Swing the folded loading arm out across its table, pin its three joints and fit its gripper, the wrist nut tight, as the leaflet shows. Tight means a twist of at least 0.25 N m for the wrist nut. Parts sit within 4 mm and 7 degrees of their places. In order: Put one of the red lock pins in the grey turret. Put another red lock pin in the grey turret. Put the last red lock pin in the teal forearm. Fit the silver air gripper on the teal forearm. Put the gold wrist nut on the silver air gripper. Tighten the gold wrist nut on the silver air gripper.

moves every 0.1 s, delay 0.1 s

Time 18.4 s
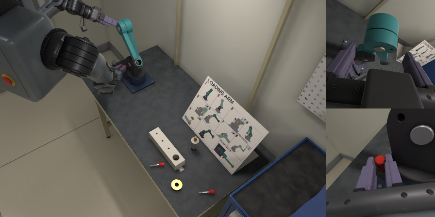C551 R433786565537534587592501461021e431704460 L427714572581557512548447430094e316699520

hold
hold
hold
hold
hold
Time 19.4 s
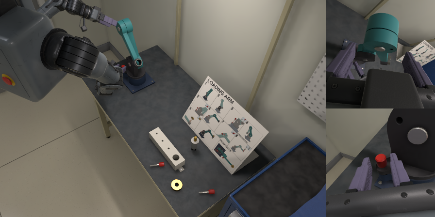C551 R431783561536535586592501461037e439704459 L427714571581557512548447430094e316700520

R505492463497502506500
R509498457495503509500
R513504452494504511500
R515506449493504512493
R516507448493505512500
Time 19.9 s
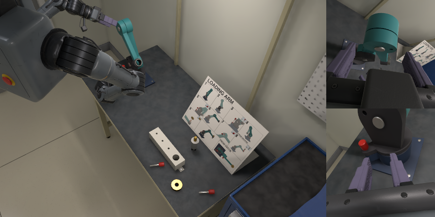C551 R435781538534548581589511456037e463703449 L427714572581557512548447430094e316700520

R517507448493506512500
R516508448492506511500
R517507449492506511500
R518507450492506511500
R518507450492506511500e528485467
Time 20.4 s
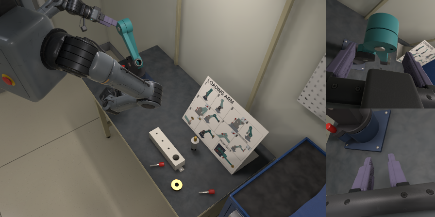C551 R444785509529566569579523444030e481699430 L427714571581557512548447430094e316700520

R518507451492507511500
R520506451492507510500
R520506451491507510500
R521506452491508510500
R522506452491508509500
